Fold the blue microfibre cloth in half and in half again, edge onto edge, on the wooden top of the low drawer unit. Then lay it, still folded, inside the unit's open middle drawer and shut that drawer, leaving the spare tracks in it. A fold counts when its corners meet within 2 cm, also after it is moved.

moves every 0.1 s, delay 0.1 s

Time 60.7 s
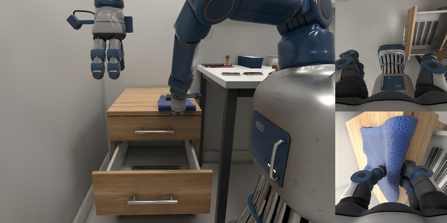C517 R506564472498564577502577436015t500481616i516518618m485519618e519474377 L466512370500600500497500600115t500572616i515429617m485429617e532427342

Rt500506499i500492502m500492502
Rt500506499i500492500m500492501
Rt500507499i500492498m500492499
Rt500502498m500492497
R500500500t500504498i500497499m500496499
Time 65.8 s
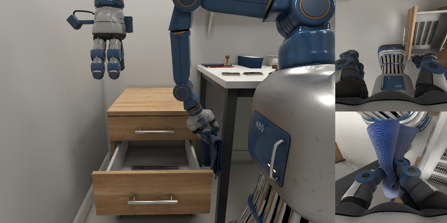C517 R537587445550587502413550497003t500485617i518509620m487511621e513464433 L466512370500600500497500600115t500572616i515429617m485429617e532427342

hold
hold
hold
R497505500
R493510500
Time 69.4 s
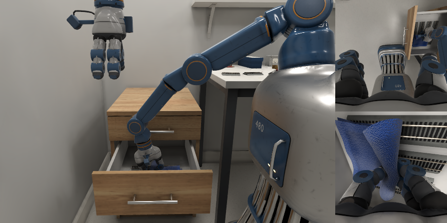C517 R480626444524597501403524497011t500482616i517514620m485515620e521520431 L466512370500600500497500600115t500572616i515429617m485429617e532427342

R498498500t500492499i499511498m500511498
R498497500t500497500i500505499m500505499
R498494500
R497490500t500501500
R495484500t500501500
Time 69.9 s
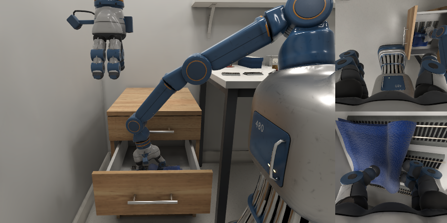C517 R479625444524597501403524497041t500467616i515531617m485531618e521519431 L466512370500600500497500600115t500572616i515429617m485429617e532427342

R493478499
R496472498500500502500
R502469496500500504500
R509467493500500507500e486437498
R516467491499500509500e490439497
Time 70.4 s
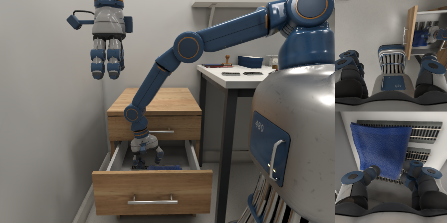C517 R477612443521598501402521497040t500468616i515531617m485531618e513499431 L466512370500600500497500600115t500572616i515429617m485429617e532427342

R520467491499501509500e497441500 Le500500500
R522467491500501510500
R520472491500500508500
R515481493500500505500
R508491496500500503500
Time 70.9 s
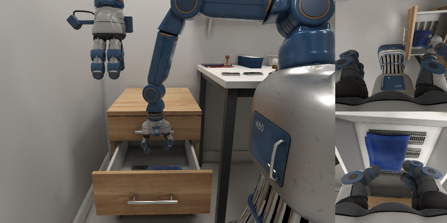C517 R487594438503600500400503497040t500468616i515531617m485531618e512468431 L466512370500600500497500600115t500572616i515429617m485429617e532427342

R503497499 L500500500
R501499500
hold
Rt500499500i500501500m500501500
R501500500500502500500t500494500i500506500m500506500
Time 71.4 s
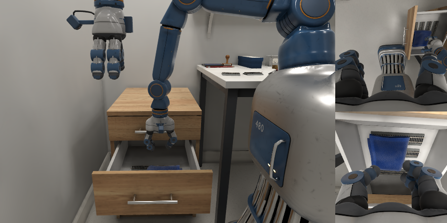C517 R489592437500600500400500497040t500468616i515531617m485531618e513464432 L466512370500600500497500600115t500572616i515429617m485429617e532427342

R502500501500505501500t500488500i500512500m500512500
R504500501501510501500t500484500i500516500m500516500
R505500502502514502500t500482500i500519500m500519500
R506501502502516502500t500481500i500520500m500520500
R506501502502517502500t500480500i500520500m500518500
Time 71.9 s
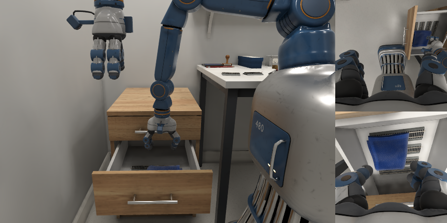C517 R490592438498600502401497515075t500450616i515548618m485548618e512464430 L466512370500600500497500600115t500572616i515429617m485429617e532427342

R506501502502518502500t500481499i500520499m500520499
R507500501502518502500t500488500i500514499
R506500501502517502500
R506501502502517502500t500497500
R506501502502517502500
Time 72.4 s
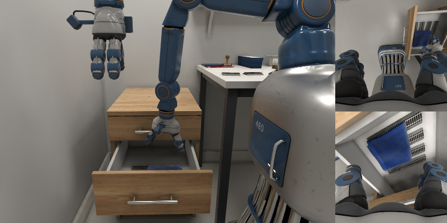C517 R494593439495600507412493547115t500430616i515571617m485570617e512463427 L466512370500600500497500600115t500572616i515429617m485429617e532427342

R506501502502517502500
R506501502502518502500
R506501502503518503500
R507500502503517502500
R506500502502517502500
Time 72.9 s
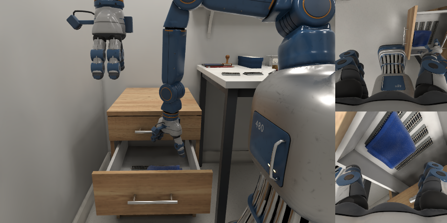C517 R497594440494599513433486573115t500429616i515571617m485571617e512464424 L466512370500600500497500600115t500572616i515429617m485429617e532427342

R506501502502517502500
R506501502502517502500
R506500501502517502500
R506501501502517502500
R506503502502517502500
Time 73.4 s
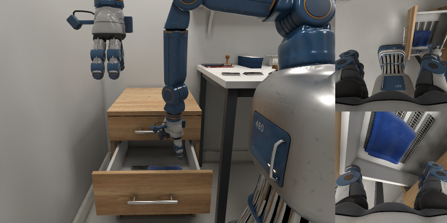C517 R500594441496598518461481590115t500429616i515571617m485571617e511464421 L466512370500600500497500600115t500572616i515429617m485429617e532427342

R506505502502516502500
R505512500502514502500
R503522497502512502500
R503529496501510501500
R502531496501509501500
